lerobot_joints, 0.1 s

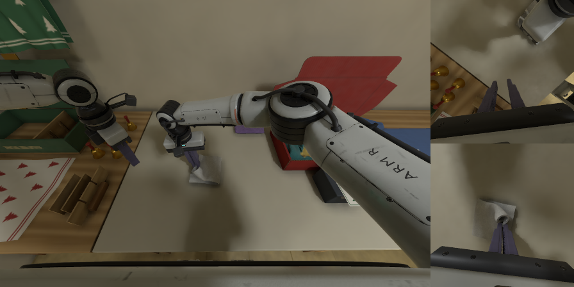R joints 89 -16 -113 55 -81 80 -109, 461 77 47, 0 -17 -99, 1 99 -17, 4. L joints 115 57 -123 111 99 -74 9, 425 286 142, 0 0 -100, -65 -76 0, 28. Torso joints 348. Base. Head 0 50. Camera 147 0 552, 64 0 -77, 0 -100 0
{"right_j1.pos": 88.7, "right_j2.pos": -15.8, "right_j3.pos": -113.2, "right_j4.pos": 55.5, "right_j5.pos": -80.9, "right_j6.pos": 79.7, "right_j7.pos": -109.0, "right_grip.pos": 3, "left_j1.pos": 115.0, "left_j2.pos": 56.9, "left_j3.pos": -123.4, "left_j4.pos": 111.1, "left_j5.pos": 98.5, "left_j6.pos": -74.3, "left_j7.pos": 8.6, "left_grip.pos": 22, "t1.pos": 347.8, "forward.pos": 0.0, "left.pos": 0.0, "turn_left.pos": 0.0, "pan.pos": -0.1, "tilt.pos": 49.9}

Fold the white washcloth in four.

{"right_j1.pos": 87.7, "right_j2.pos": -15.0, "right_j3.pos": -112.6, "right_j4.pos": 55.9, "right_j5.pos": -81.4, "right_j6.pos": 77.0, "right_j7.pos": -109.1, "right_grip.pos": 0, "left_j1.pos": 115.0, "left_j2.pos": 56.9, "left_j3.pos": -123.4, "left_j4.pos": 111.1, "left_j5.pos": 98.5, "left_j6.pos": -74.3, "left_j7.pos": 8.6, "left_grip.pos": 22, "t1.pos": 347.8, "forward.pos": -0.1, "left.pos": 0.0, "turn_left.pos": 0.0, "pan.pos": -0.1, "tilt.pos": 49.8}
